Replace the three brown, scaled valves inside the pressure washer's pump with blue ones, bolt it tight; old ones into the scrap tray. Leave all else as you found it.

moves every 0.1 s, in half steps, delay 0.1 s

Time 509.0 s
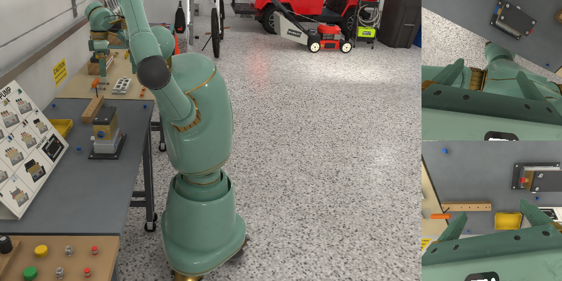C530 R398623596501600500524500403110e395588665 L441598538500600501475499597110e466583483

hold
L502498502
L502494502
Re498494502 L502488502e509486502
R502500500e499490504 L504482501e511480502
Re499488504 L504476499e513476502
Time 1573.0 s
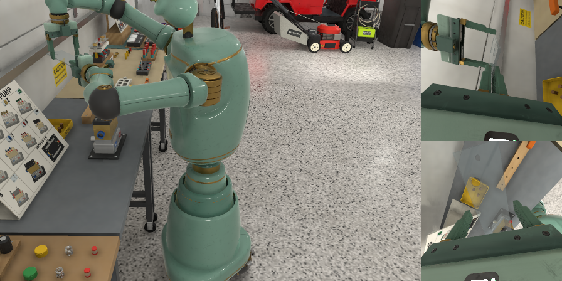C530 R362609595499600501572500570086e404570653 L374609578430501572501600500005e435601470

R502512500
R502506500
hold
hold
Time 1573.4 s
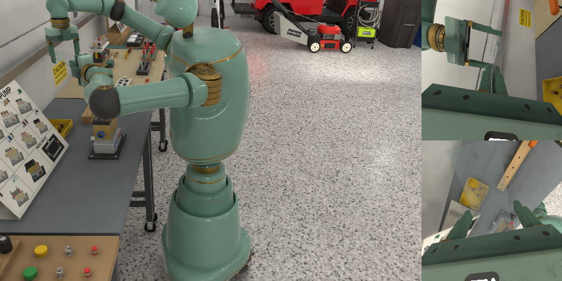C530 R362613595499600501572500570086e403572653 L374609578430501572501600500005e435601470

R502498500500500500494
hold
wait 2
R502498500500500500494
hold
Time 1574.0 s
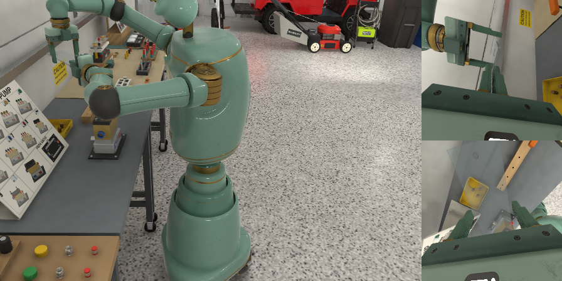C530 R362613595499600501572500570076e403572653 L374609578430501572501600500005e435601470

R502498502500500500494
hold
R502498500500500500494
hold
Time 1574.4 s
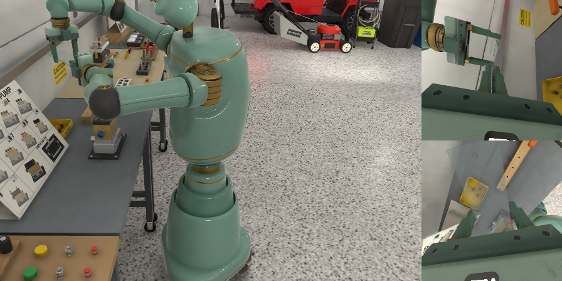C530 R362612595499600501572500570067e403572653 L374609578430501572501600500005e435601470

R502498500500500500494
hold
hold
L500498500500500500528
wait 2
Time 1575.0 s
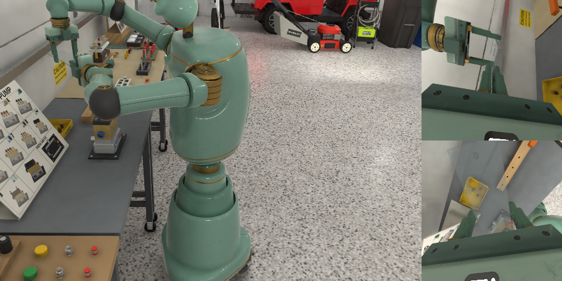C530 R362612595499600501572500570067e403572653 L374609578430501572501600500013e435601470

hold
L507500497e501492496
L516500489
L523500479
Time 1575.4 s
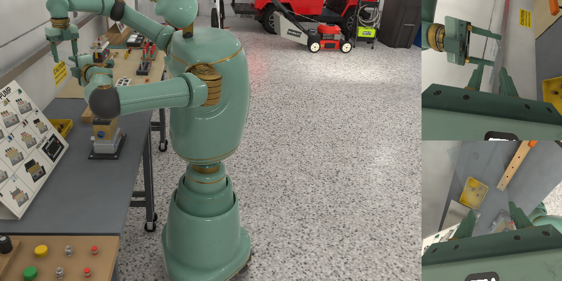C530 R362612595499600501572500570067e403572653 L375609577430501572501600500033e435601470

L529498472
L533500469
L529502470
L520500478
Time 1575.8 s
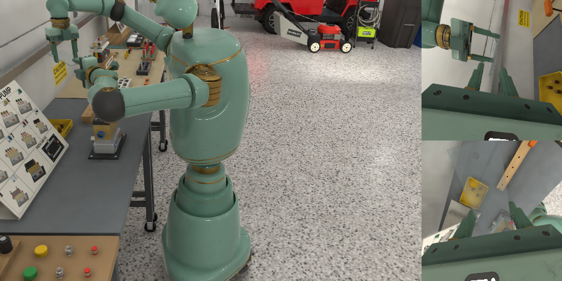C530 R363612595499600501572500570067e403572653 L380609572430501572501600500033e439601464

L510500490
hold
hold
hold
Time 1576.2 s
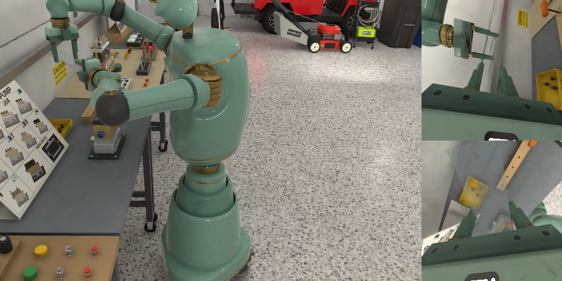C530 R362612595499600501572500570067e403572653 L383609569430501572501600500033e442601461

R500500510500502500500 L502498491500500500540
R501504524500506500500 L507498482500498500540
R500508543500508500500 L511498471498498500540
R499512559500512500500 L515498461498498498539
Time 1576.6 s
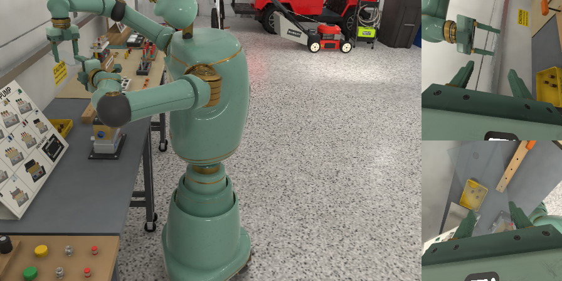C530 R362613599499600501574500568067e404573655 L384609566430501571501600500081e443601459

R499512567500514500500 L515498452498498498500
R499512571500514500500 L517500450498498498500
R497512572500514500500 L517498450498498498500e546488465
R496510574500514500500 L517496450500498498500e549486466
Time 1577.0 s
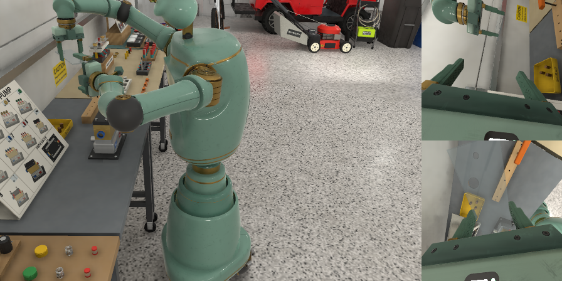C530 R362616614499600500580501560067e408576666 L387609555428503570503600498110e451600451

R496510576502514500500 L517496450500498498500e549492468
R494512576502514500500 L517498450498496498500
R493512572500514500500 L517498450
R493510572500514500500 L515496452498498498500
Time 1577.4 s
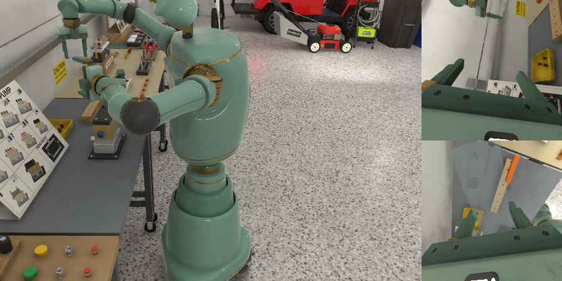C530 R360619630499600500586501551067e413579676 L391609544427505568504600497110e462598444

R496512574502516500500 L515496452497498496500
R496512574502514500500 L515498450
R495512572500514500500 L515498450500498498500
R495510572500514500500 L515500448498496498500
